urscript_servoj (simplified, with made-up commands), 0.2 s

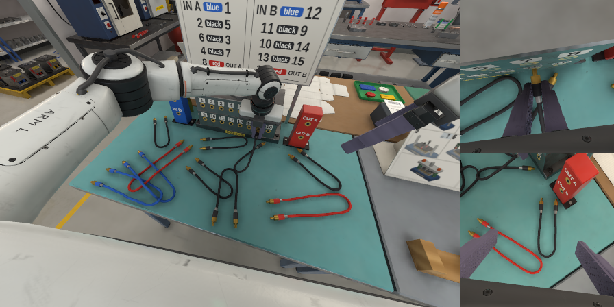R joints 101 67 -77 115 101 -89 9, 446 -253 1106, 26 23 -94, 67 -75 0, 128. L joints 92 3 -103 65 83 -69 58, 597 -16 919, 28 -3 -96, -11 -99 0, 15. Torso joints 394. Base. Head 10 52. Camera 144 13 1356, 61 11 -79, 17 -98 0
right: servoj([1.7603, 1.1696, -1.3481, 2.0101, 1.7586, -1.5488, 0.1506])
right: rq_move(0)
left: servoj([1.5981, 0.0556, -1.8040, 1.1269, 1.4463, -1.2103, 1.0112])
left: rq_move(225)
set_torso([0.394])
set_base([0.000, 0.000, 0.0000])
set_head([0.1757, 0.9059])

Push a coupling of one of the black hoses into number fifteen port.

left: servoj([1.6058, 0.0629, -1.8066, 1.1499, 1.4387, -1.2133, 1.0361])
left: rq_move(255)
set_head([0.1751, 0.9046])
